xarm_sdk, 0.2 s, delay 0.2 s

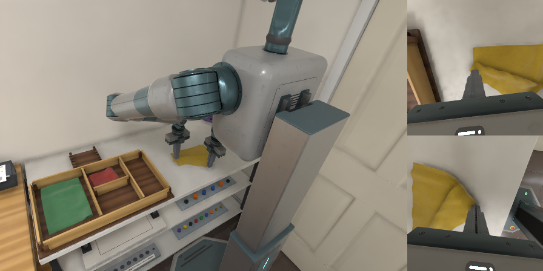R 367 -148 3, 9 1 -100, -99 -4 -9, 2. L 500 -3 26, 1 0 -100, 3 -100 0, 0. Base. Camera -319 550 855, 62 -56 -56, -60 -79 12
right.set_servo_cartesian([366.9, -148.0, 3.2, -174.7, 0.2, -87.8])
right.set_gripper_position(12)
left.set_servo_cartesian([499.6, -2.8, 25.7, 180.0, -0.4, 1.4])
left.set_gripper_position(0)
base.move(0.0, 0.0, 0.0)

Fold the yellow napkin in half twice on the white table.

right.set_servo_cartesian([368.7, -148.5, 7.2, -173.7, -0.3, -87.9])
right.set_gripper_position(0)
left.set_servo_cartesian([500.5, 1.0, 29.9, 180.1, -0.3, 2.9])
